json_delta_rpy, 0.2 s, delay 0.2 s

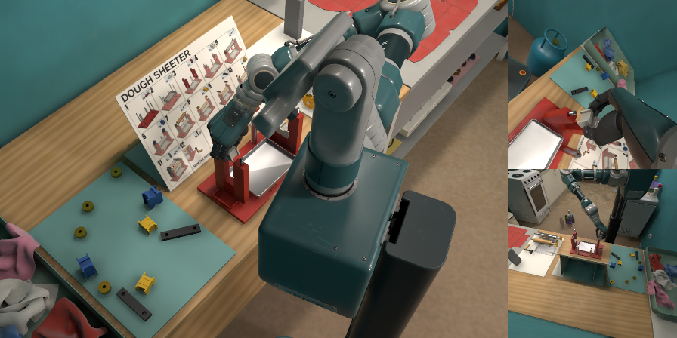R 355 -273 198, 18 -12 -98, 28 96 -7, 23, tips 15 28 125, 23 65 126, 7 66 125, -10 42 56, -22 42 51. Base. Camera -39 460 1220, 25 -55 -80, -91 -41 0

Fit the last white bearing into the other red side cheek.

{"arm": {"position": {"x": -0.6, "y": 1.7, "z": -3.4}, "rotation": {"roll": -0.2, "pitch": 0.4, "yaw": 0.2}, "grip": 0.08}}
